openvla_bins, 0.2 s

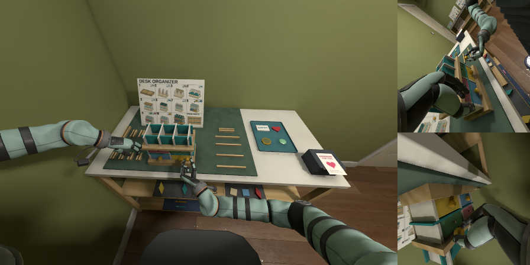R -49 128 598, -5 -94 34, -95 15 27, 7, tips 12 25 104, 13 53 105, 5 38 53. L -274 87 551, 1 56 83, -96 23 -15, 20, tips 12 -23 105, 18 -56 105, 4 -56 105. Base. Camera 1436, 0 -69 -72

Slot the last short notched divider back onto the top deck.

119 126 130 117 117 139 0 128 128 128 128 128 128 128 128 128 128 128 128 128 128 128 63 128 128 128 128 128 128 128 128 128 128 128 128
